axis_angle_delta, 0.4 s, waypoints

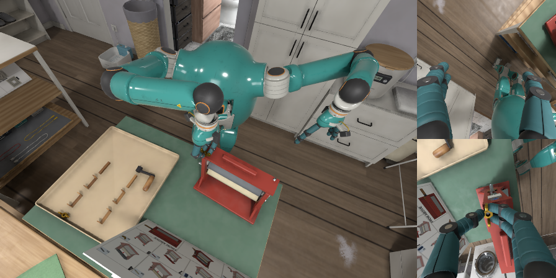R 442 23 236, -1 0 -100, -87 49 0, 5, tips 0 -11 145, 12 9 146, -12 12 147. L 240 420 182, 0 0 -100, 42 -91 0, 126, tips 0 75 145, 12 -74 147, -12 -74 147. Base. Camera 777 82 782, -58 -9 -81, -21 98 5

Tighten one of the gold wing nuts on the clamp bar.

right position: -0.2 -0.1 0.0; rotation: 0.00 -0.01 -1.00 44.9; gripper: 0.0; thumb: 0.0 2.1 -1.2; index: 0.0 -1.7 -0.8; middle: 0.0 -2.0 -1.0
left position: 0.0 0.0 0.0
